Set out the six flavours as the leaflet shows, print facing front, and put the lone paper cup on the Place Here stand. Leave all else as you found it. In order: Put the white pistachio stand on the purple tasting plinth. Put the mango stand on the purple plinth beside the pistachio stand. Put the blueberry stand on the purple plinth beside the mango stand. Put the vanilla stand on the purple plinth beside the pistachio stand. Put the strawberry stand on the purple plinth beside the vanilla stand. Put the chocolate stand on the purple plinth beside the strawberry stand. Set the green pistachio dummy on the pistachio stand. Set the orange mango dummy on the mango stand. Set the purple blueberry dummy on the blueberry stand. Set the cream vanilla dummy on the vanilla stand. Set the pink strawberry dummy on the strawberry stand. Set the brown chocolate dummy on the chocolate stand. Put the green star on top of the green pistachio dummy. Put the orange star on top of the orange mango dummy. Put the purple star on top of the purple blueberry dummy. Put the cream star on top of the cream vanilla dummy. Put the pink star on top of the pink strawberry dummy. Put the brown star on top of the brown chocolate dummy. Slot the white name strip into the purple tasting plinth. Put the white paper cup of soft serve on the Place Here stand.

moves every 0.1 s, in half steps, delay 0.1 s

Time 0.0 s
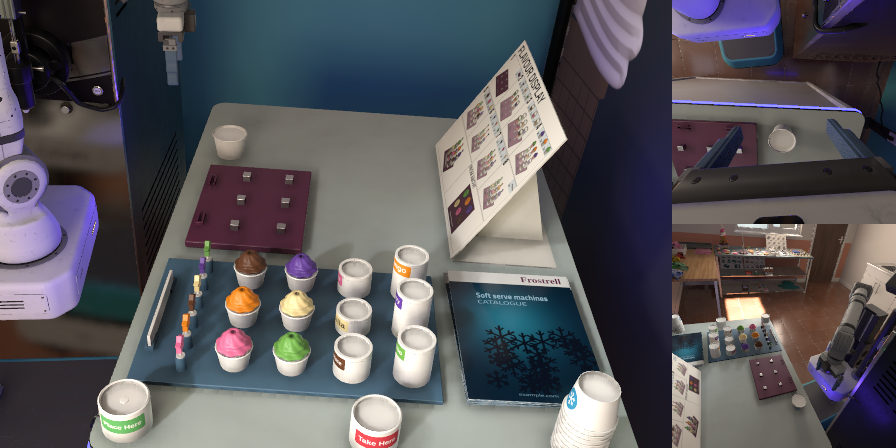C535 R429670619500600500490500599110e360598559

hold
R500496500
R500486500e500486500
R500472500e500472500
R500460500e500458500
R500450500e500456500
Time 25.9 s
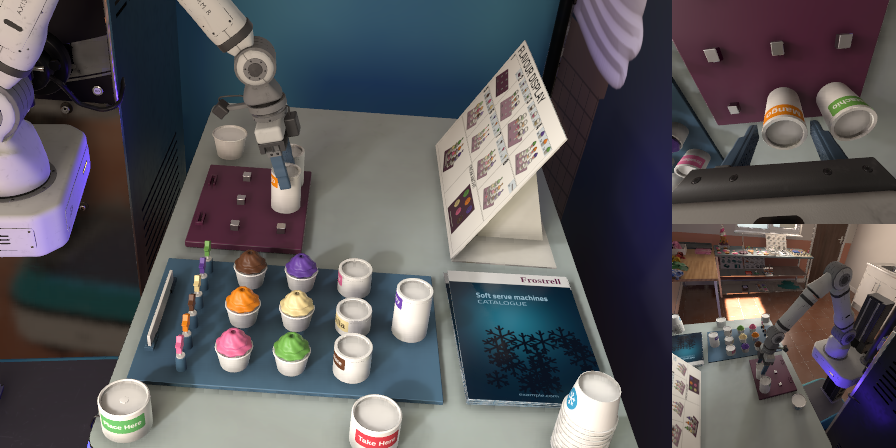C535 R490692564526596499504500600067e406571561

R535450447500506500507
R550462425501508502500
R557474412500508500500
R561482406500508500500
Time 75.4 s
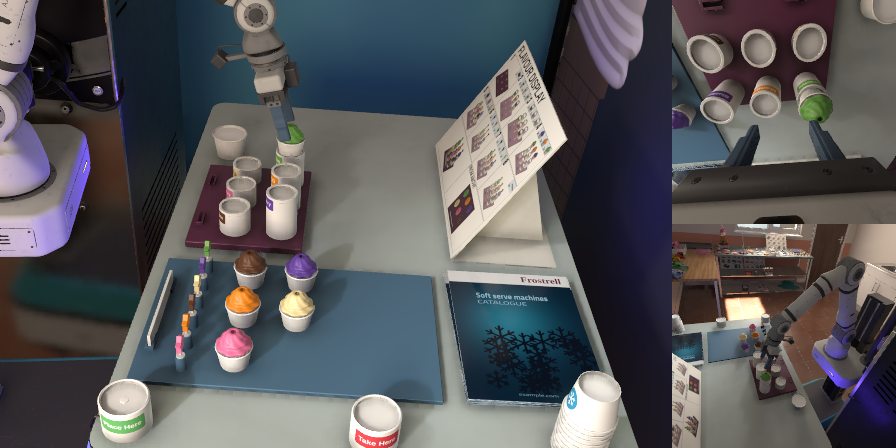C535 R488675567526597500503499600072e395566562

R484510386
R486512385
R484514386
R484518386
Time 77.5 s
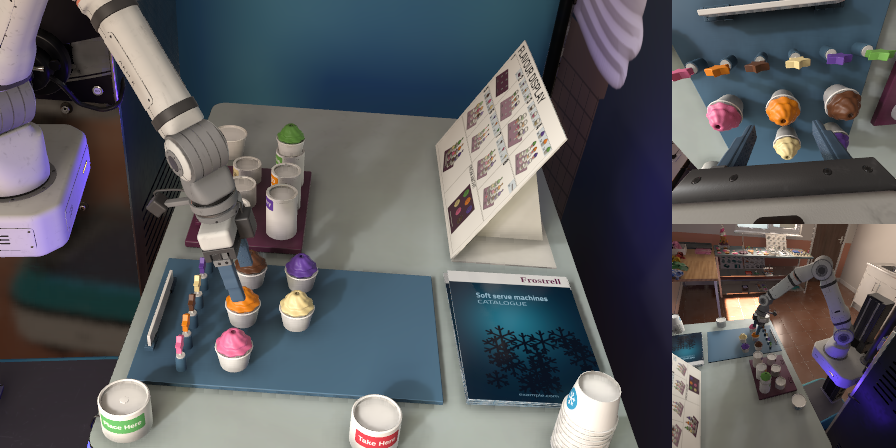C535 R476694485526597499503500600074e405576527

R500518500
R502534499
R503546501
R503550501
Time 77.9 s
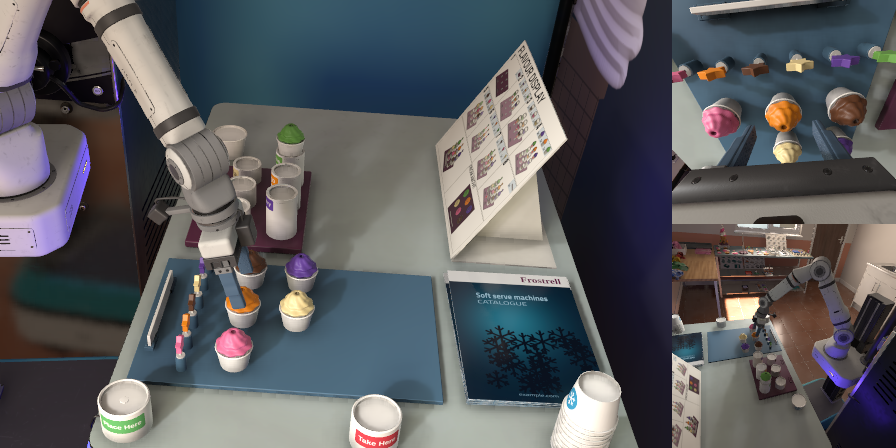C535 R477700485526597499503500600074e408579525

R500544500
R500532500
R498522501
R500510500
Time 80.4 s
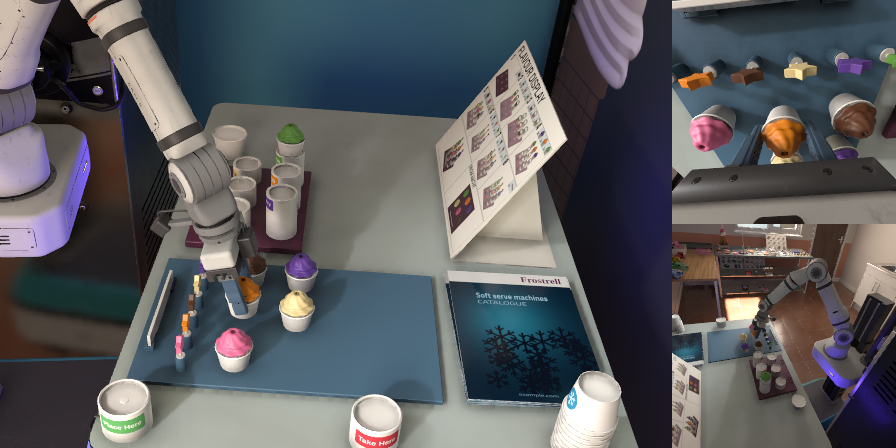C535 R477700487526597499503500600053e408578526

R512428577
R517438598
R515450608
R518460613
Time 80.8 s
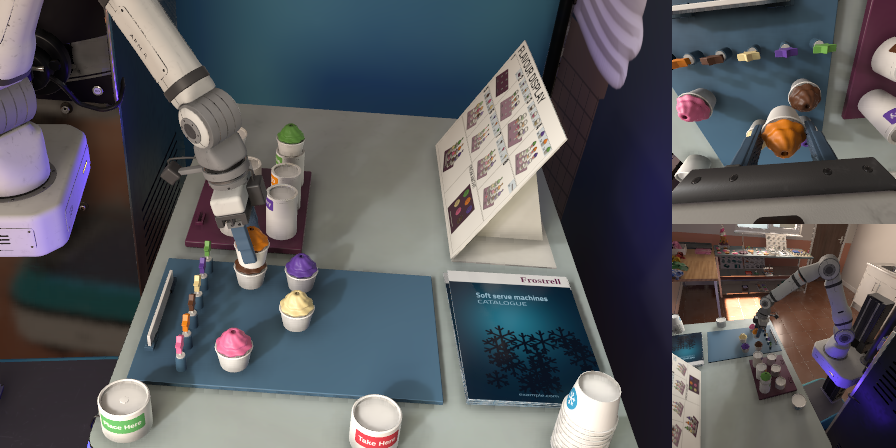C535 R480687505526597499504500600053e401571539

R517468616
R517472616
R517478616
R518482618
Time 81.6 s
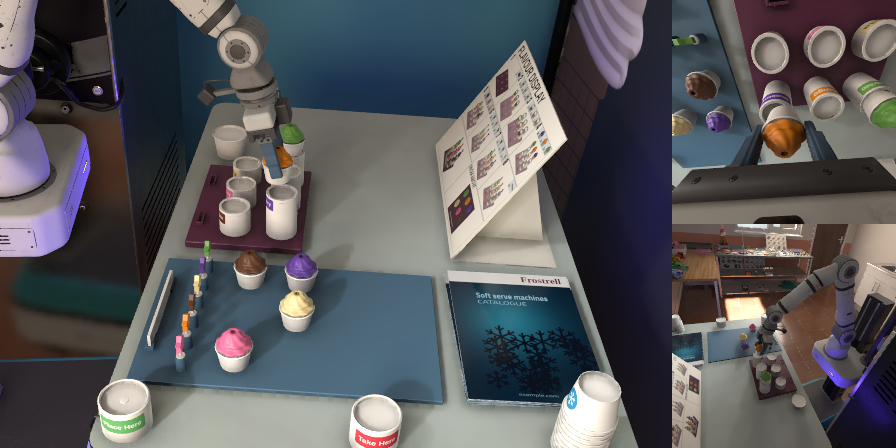C535 R487680552526597499504500600053e398567557

R512512582
R508516553
R504518528
R501514511
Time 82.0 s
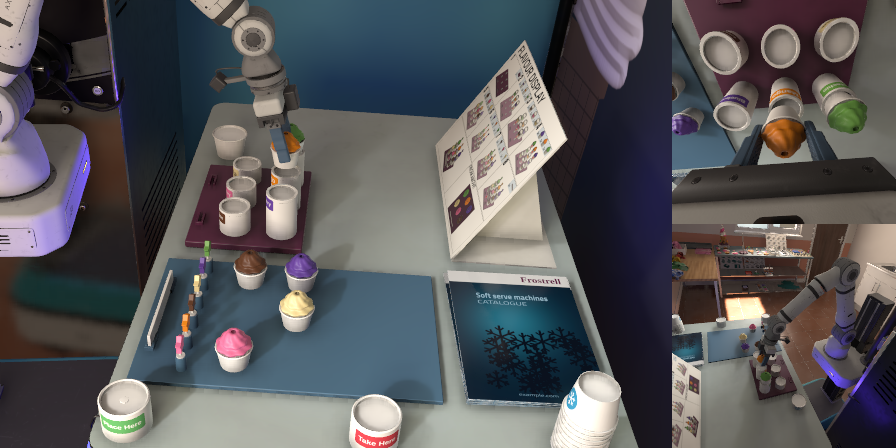C535 R489683564526597499504500600053e401569561

hold
hold
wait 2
R501502497
R501506497
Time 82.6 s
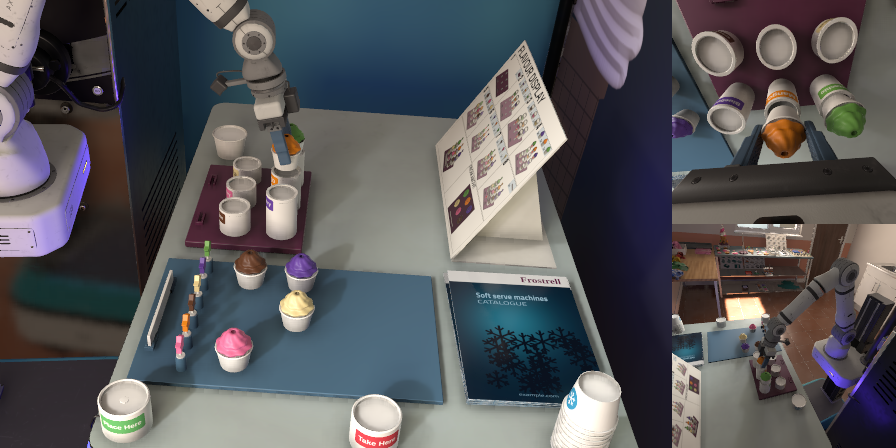C535 R489684565526597499504500600053e401569561

R504510498
R502512499
R502510499
R499510498
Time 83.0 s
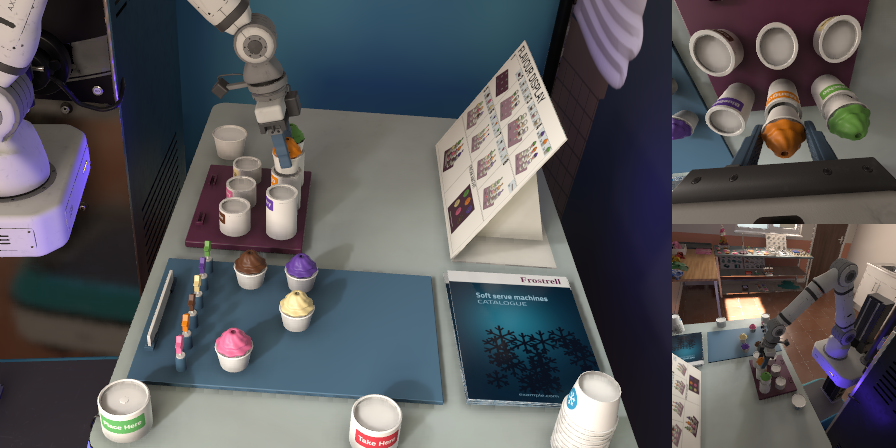C535 R489686564526597499504500600053e403570561

R500510500
R500510500
hold
hold
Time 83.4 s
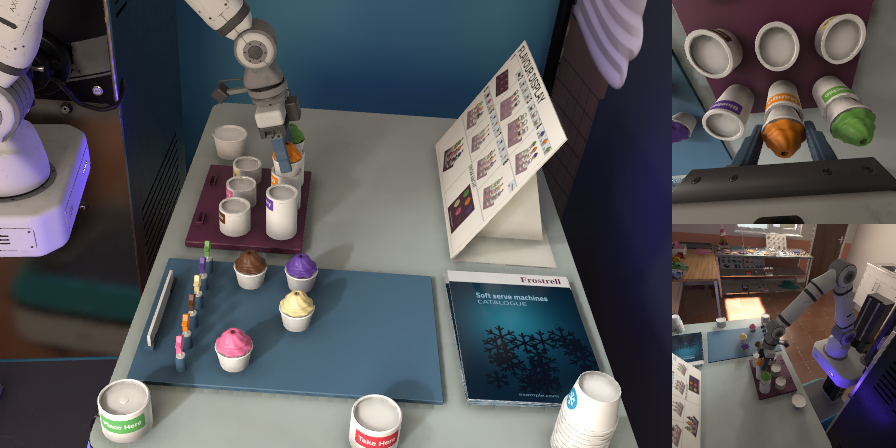C535 R490688564526597499504500600053e404570561

R500502500500500500512
hold
hold
hold
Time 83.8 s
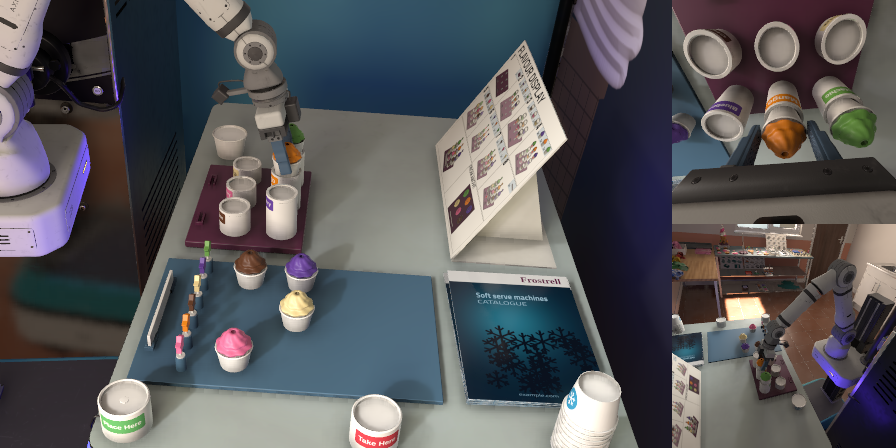C535 R490688564526597499504500600065e404570561

R499498498
R500490500
R500478500
R500460500
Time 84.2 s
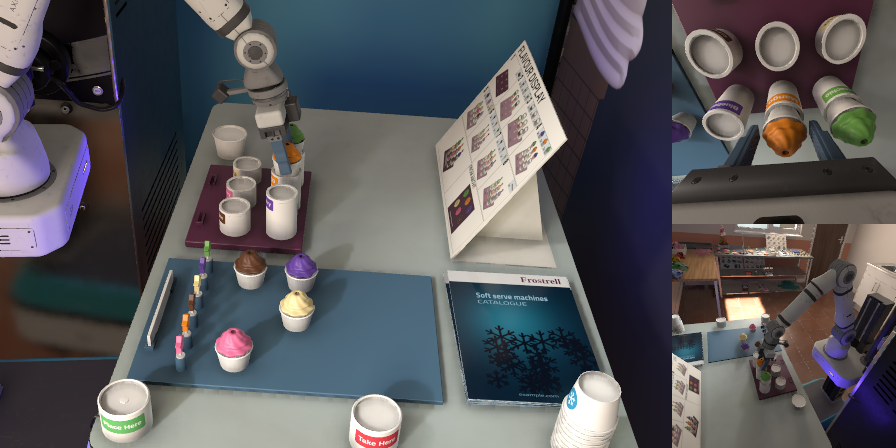C535 R490686564526597499504500600065e403570561

R499446498
R500442491
R503448480
R509466454
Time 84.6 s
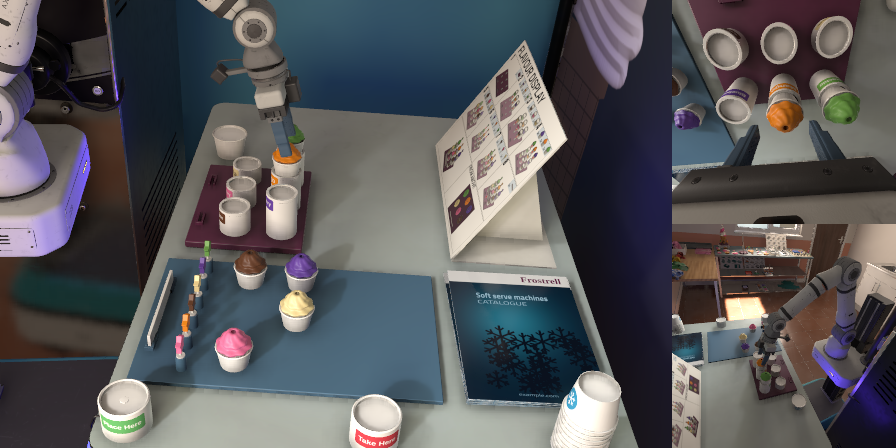C535 R490674561526597499504500600065e397567561

R514482429500500500509
R514500408
R517510397
R518520395
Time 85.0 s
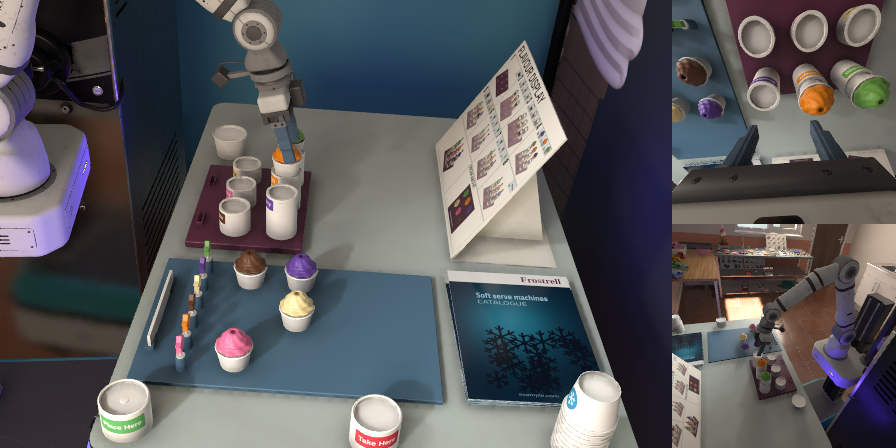C535 R492674546526597500503499600074e399568555

R517526393
R516532396
R516538398
R516546403
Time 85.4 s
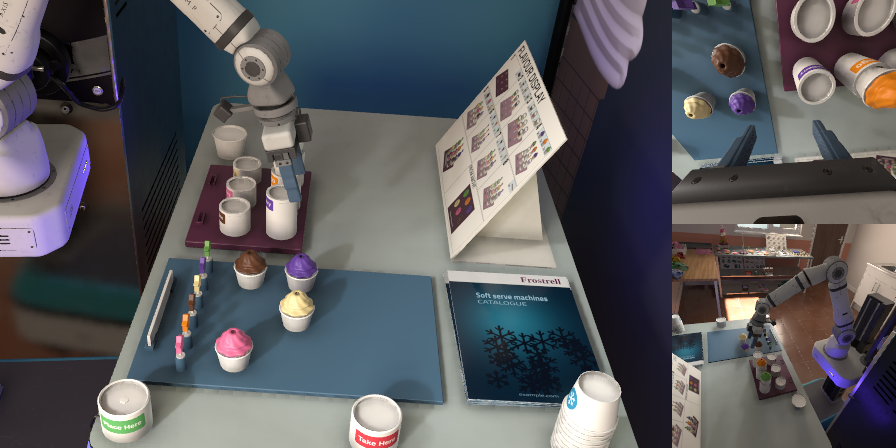C535 R496680524526597500503499600074e406572546

R515550410
R511552428
R507550451
R504538473
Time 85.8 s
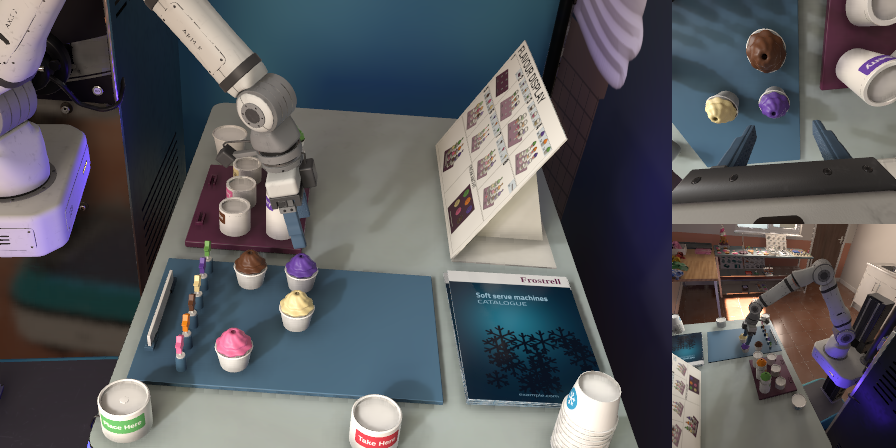C535 R498691509526597500503499600074e414578538

R502526487
R500512496
hold
hold
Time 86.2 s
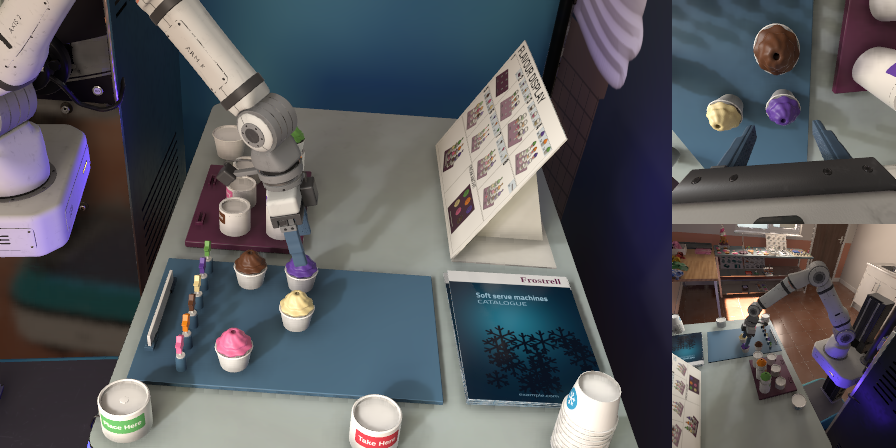C535 R498694508526597500503500600074e416580536

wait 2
R500508500
R500518500
R502536499
R503546501
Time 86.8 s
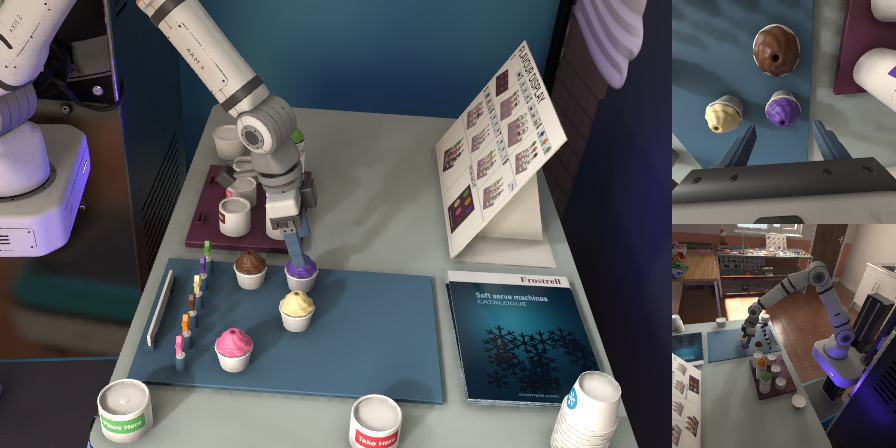C535 R498697508526597500503500600074e418581536

R503550501
R500544500
R499532498
R499522498
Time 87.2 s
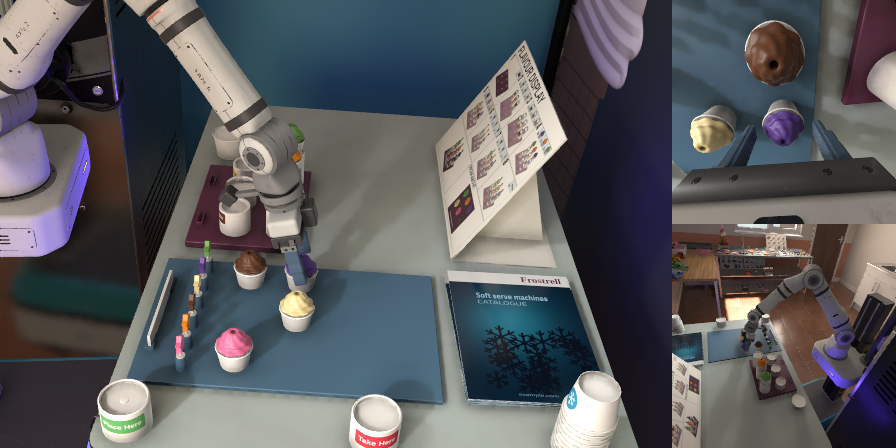C535 R499706508526597500503500600074e422585534

R500510500
hold
hold
R498500501500500500474
hold
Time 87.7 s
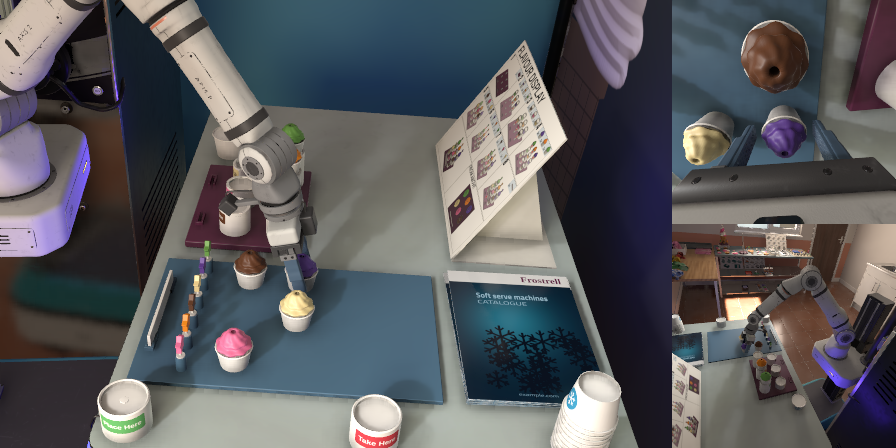C535 R499708508526597500503500600074e423586534

hold
hold
hold
hold
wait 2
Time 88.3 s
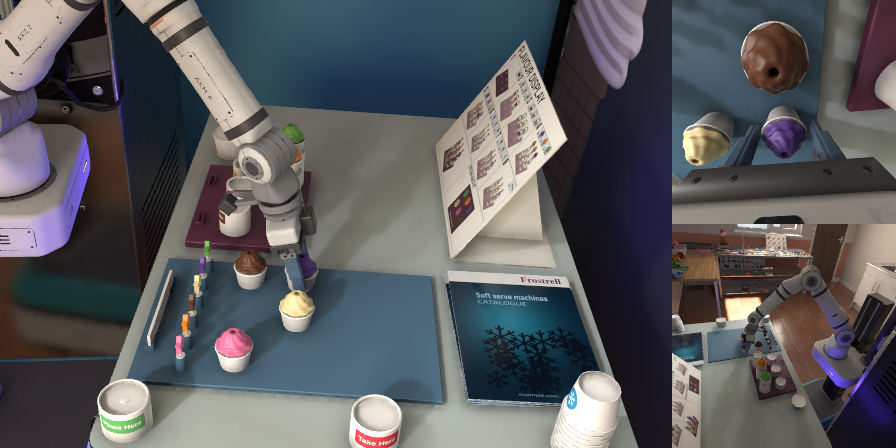C535 R499708508526597500503500600056e423586534

hold
hold
hold
R500500500500500500495
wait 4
R500490500
R499476503
R496456514
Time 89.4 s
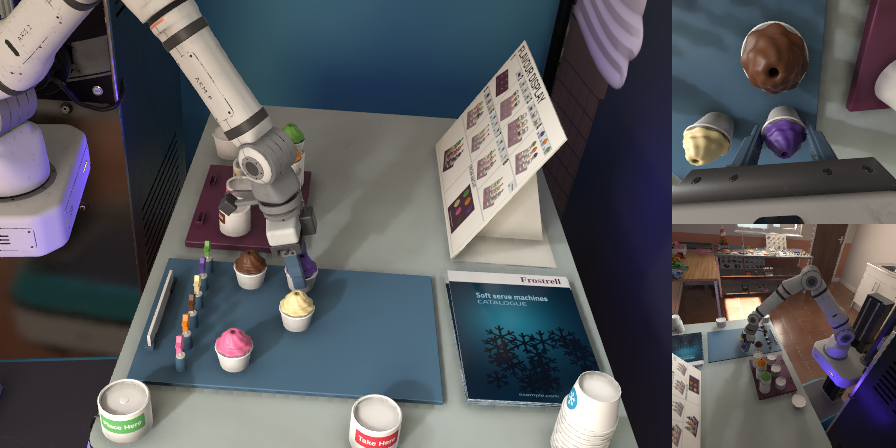C535 R499707508526597500503500600053e422585534

R491440530
R484426550
R480420568
R475420580
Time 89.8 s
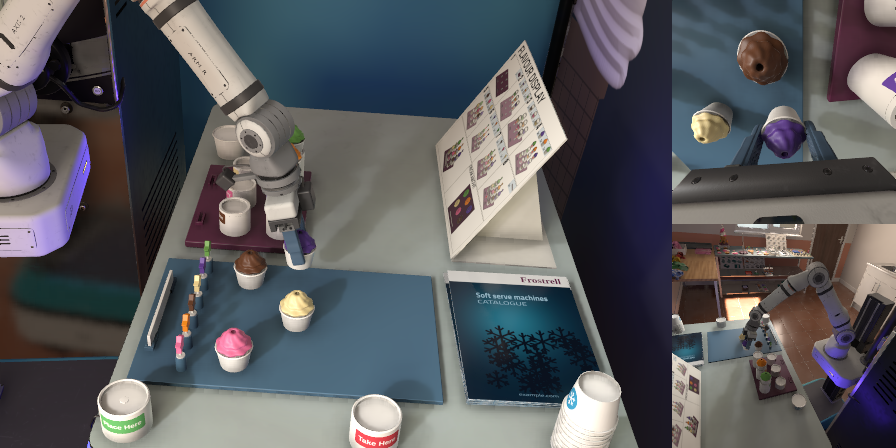C535 R497695515526597499504500600053e413577541

R474426587
R473438589
R473452589
R476476577
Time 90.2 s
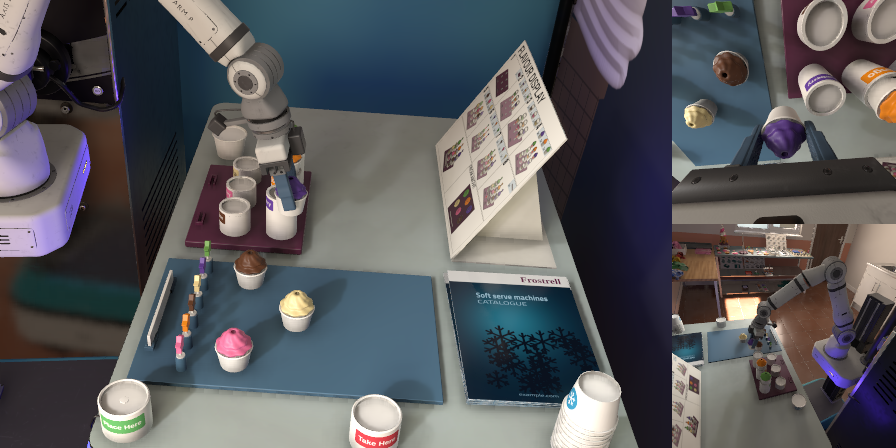C535 R491681532526597499504500600053e401569551

R480498561
R489514535
R497520515
hold
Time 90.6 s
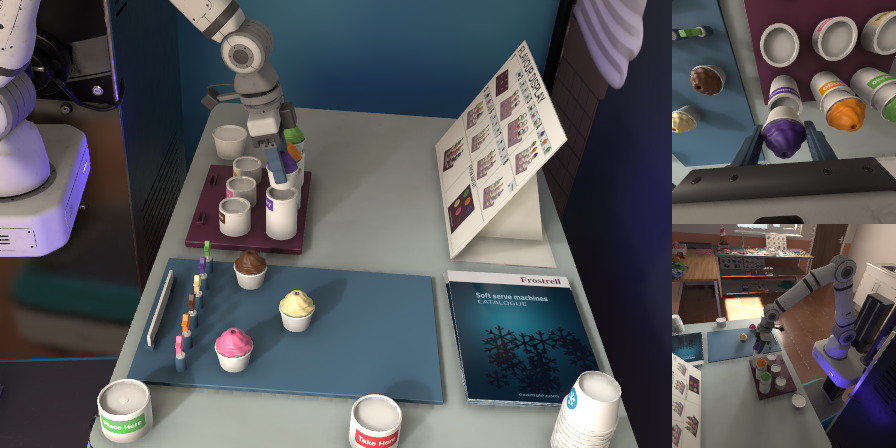C535 R488681543526597499504500600053e400568554

R500506500
hold
hold
R500502500
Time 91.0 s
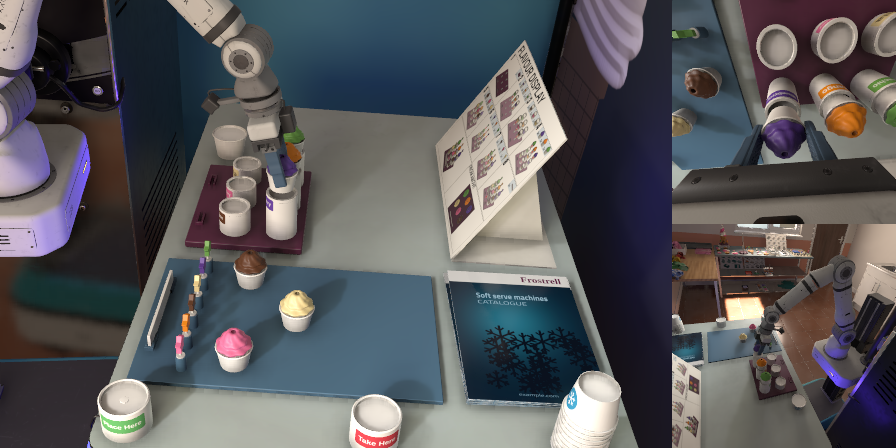C535 R488682543526597499504500600053e400568554

R500506500
R500508500
R502510499
R502510499
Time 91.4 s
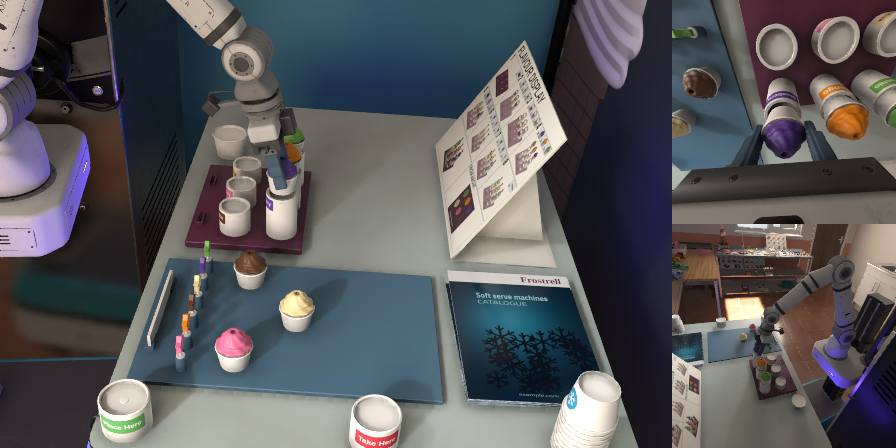C535 R488684543526597499504500600053e401569554

R500510500
R500510500
R498510501
R500508500
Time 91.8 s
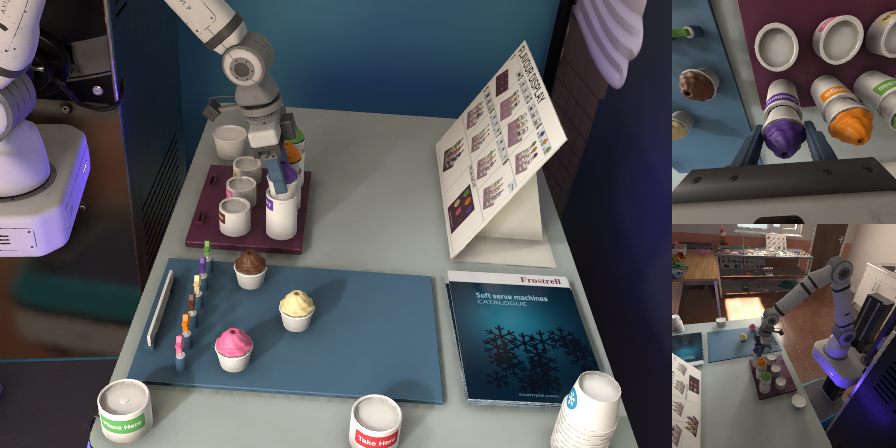C535 R488686543526597499504500600053e403570554

hold
hold
R499502498500500500512
hold
hold
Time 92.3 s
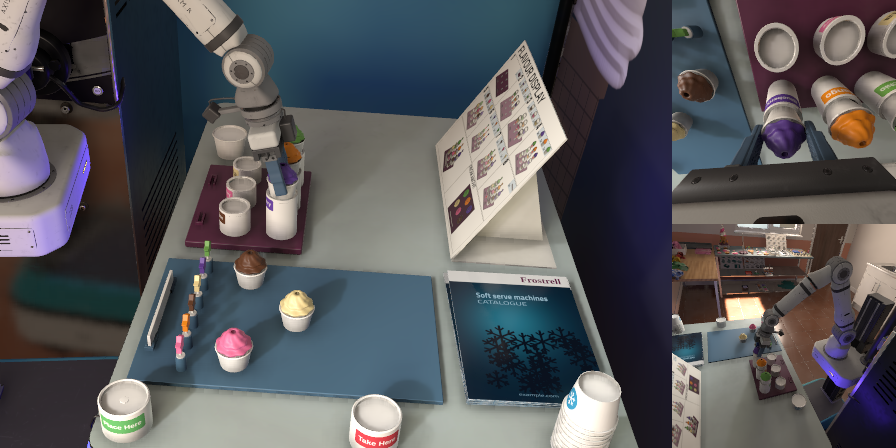C535 R488686543526597500503500600053e403570554

R500502500
hold
hold
R500494500
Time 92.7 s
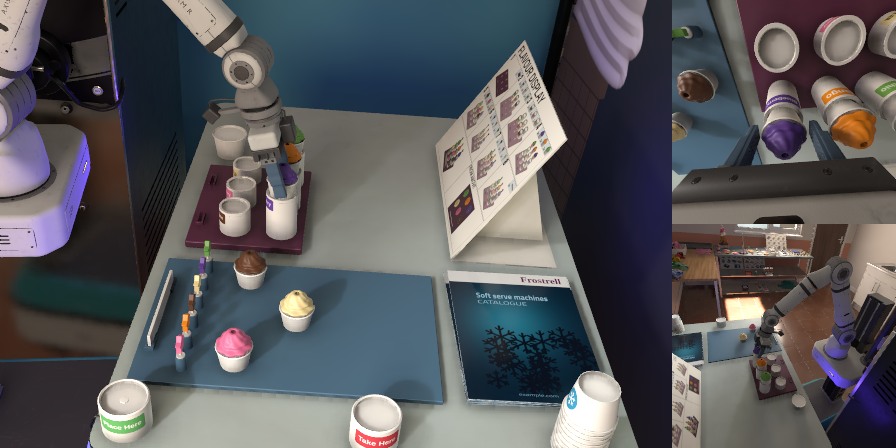C535 R488687543526597499504500600065e403570554

R500486500
R500468500
R500450500
R502442495
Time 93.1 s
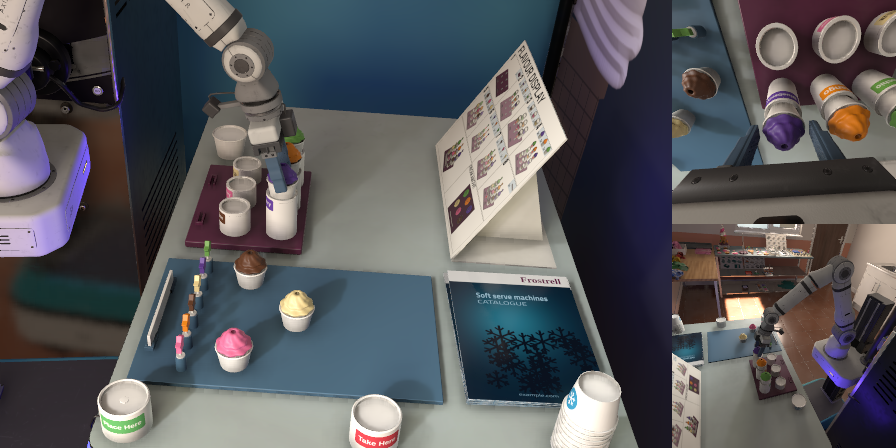C535 R488679543526597499503500600065e400568554

R501444486
R505458463500500500510
R510476435
R513496411
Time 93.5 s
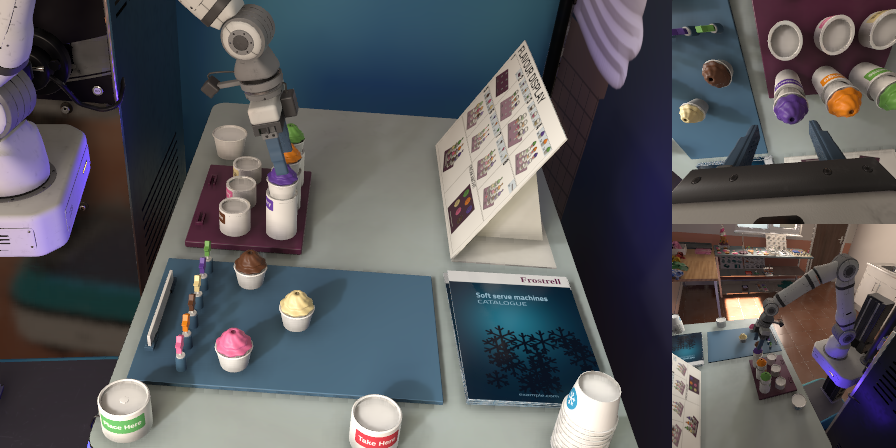C535 R489672536526596499504500600065e396567552

R517510397
R517518393
R516526391
R517532393
